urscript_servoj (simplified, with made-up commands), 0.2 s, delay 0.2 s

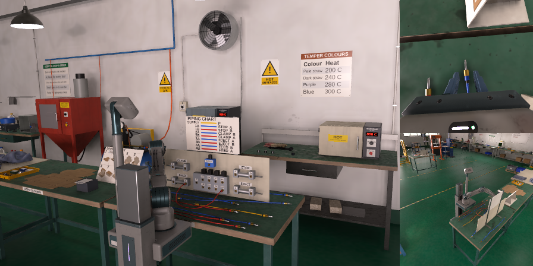R joints -39 51 -3 73 39 44 -79, 561 492 861, 0 50 -87, 100 1 0, 34. Torso joints 455. Base. Camera -1316 -1062 1625, 85 50 -16, 50 -87 -3
servoj([-0.6811, 0.8832, -0.0563, 1.2764, 0.6787, 0.7713, -1.3759])
rq_move(177)
set_torso([0.455])
set_base([0.000, 0.000, 0.0000])

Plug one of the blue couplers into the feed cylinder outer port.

servoj([-0.6780, 0.9030, -0.0487, 1.2656, 0.6788, 0.7648, -1.3860])
